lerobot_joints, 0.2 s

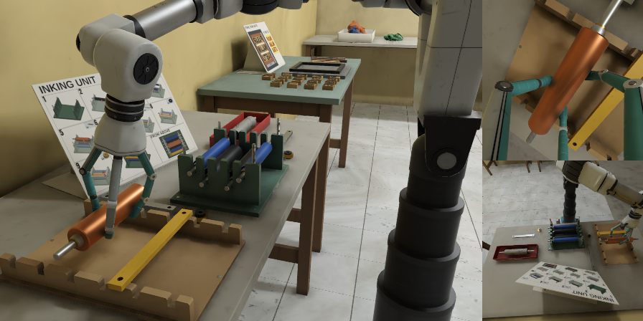R joints 94 -18 -114 49 -86 68 73, 579 262 86, 25 -1 -97, -97 6 -25, 59, tips 0 -24 202, 36 22 199, -36 22 199. Torso joints 371. Camera 179 836 457, 24 -90 -37, -97 -26 0
{"j1.pos": 94.0, "j2.pos": -18.3, "j3.pos": -114.3, "j4.pos": 49.4, "j5.pos": -86.1, "j6.pos": 67.6, "j7.pos": 73.1, "grip.pos": 34, "thumb_x.pos": 0.0, "thumb_y.pos": -23.8, "thumb_z.pos": 201.7, "index_x.pos": 36.1, "index_y.pos": 21.8, "index_z.pos": 198.9, "middle_x.pos": -35.8, "middle_y.pos": 21.9, "middle_z.pos": 199.4, "t1.pos": 371.2}

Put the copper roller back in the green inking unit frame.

{"j1.pos": 95.5, "j2.pos": -17.7, "j3.pos": -113.6, "j4.pos": 50.9, "j5.pos": -85.7, "j6.pos": 68.5, "j7.pos": 73.7, "grip.pos": 26, "thumb_x.pos": 0.0, "thumb_y.pos": 4.4, "thumb_z.pos": 192.4, "index_x.pos": 29.4, "index_y.pos": 0.5, "index_z.pos": 195.3, "middle_x.pos": -27.7, "middle_y.pos": -0.5, "middle_z.pos": 195.4, "t1.pos": 371.4}
